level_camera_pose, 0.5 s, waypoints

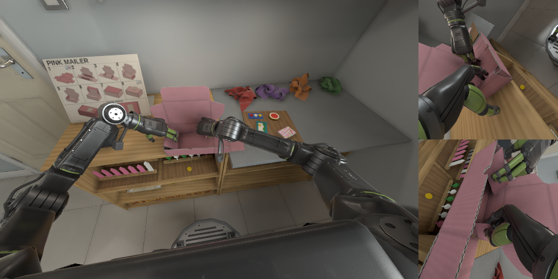R -7 501 439, 14 78 61, -97 -1 24, 0, tips 15 45 120, 22 58 124, 2 53 122, -10 43 56, -22 42 51. L -205 488 383, -2 97 26, -100 0 -8, 85, tips 15 -1 124, 23 -104 124, 6 -98 125, -10 -42 62, -21 -39 59. Base. Head -8 52. Camera 542, 0 79 62, 100 0 0
R498625360514578561403499524000t500500500i500500500m500500500r500500500l500500500 L449622346498597526400500492085t500500500i500500500m500500500r500500500l500500500 B500500500 E500500

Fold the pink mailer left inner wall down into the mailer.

R499628360515579560403500525000t506531481i498481491m504487492 L449622342492598520408501460065t500501501i501511502m500508501r500501502l500499500
